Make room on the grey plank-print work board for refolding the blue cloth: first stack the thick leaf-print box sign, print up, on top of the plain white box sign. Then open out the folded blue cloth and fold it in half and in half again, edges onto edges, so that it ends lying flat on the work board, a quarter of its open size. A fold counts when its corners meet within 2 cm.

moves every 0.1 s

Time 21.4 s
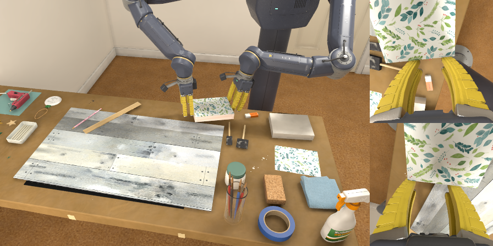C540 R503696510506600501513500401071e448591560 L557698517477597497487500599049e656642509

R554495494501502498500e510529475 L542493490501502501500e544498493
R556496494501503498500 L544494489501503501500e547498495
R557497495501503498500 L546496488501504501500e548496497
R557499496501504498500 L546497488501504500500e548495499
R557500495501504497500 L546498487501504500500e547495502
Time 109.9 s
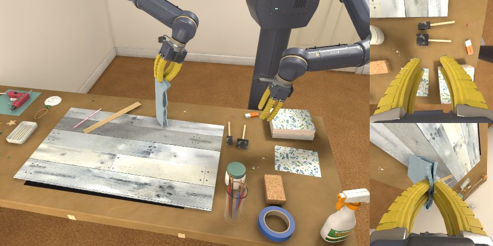C540 R475653502459590486423457453003e445582573 L578677474474597503510500599042e677615495

R506500520506487487500
R505500522507487487500
R506501524508487487500
R507501526508486488500
R508502528509486489500
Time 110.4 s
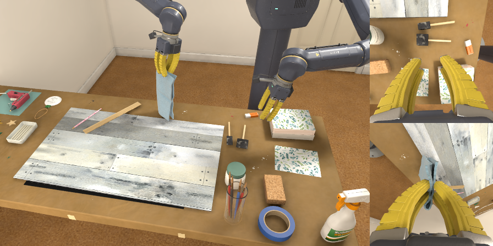C540 R478653515484598491430482431003e445581592 L578677474474597503510500599042e677615495

R510503532510487490500e502501523
R511504534511487491500e503501520
R511504536512486492500e503499517
R511505537512486493500e502497514
R511505538512486493500e502496513
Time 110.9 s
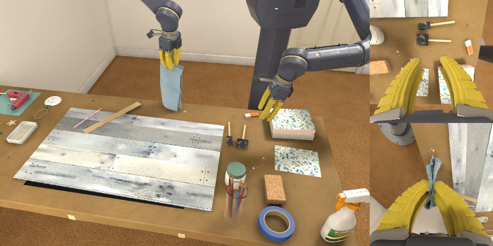C540 R484656534499600509449508414003e446580603 L578677474474597503510500599042e677615495

R511505538512486493500e502495511
R511505538512486493500e502495509
R511507537512486493500e501496506
R511513536512487493500e501498503
R509521532511488493500e499502497
